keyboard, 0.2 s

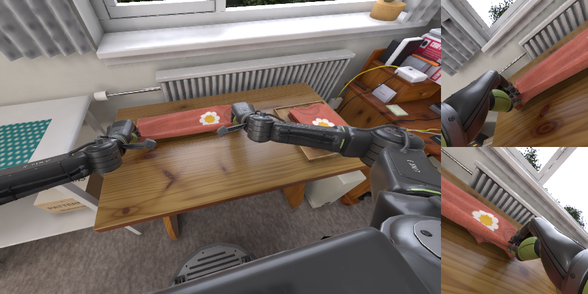R 56 467 497, -9 91 41, -20 -42 88, 0, tips 17 38 125, 22 51 126, 3 47 125, -13 47 122, -28 49 110. L -304 464 408, -10 90 41, 22 43 -88, 0, tips 17 -40 125, 22 -54 127, 3 -47 126, -13 -47 122, -27 -49 110. Base. Head -14 52. Camera 507, 0 78 62, 100 0 0

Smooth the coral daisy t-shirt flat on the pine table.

R> d1 f2 s4 L> d1 f2 s4
